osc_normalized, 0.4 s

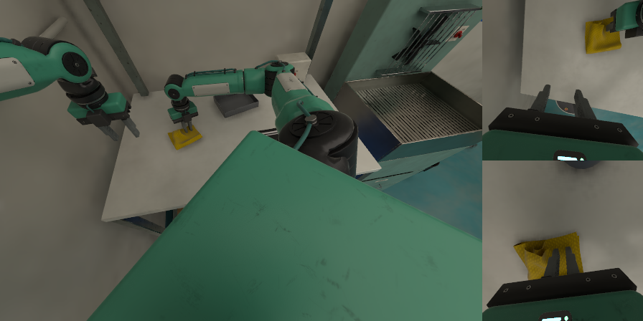R 600 -363 17, 2 7 -100, -37 -93 -7, 13. L 563 -134 216, 0 0 -100, -67 -74 0, 50. Camera 94 -60 584, 30 -44 -85, -83 -56 0

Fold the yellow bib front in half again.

[0.001, 0.015, 0.002, -0.019, 0.006, -0.014, 0.59, 0.000, 0.000, 0.000, 0.000, 0.000, 0.000, 0.10]
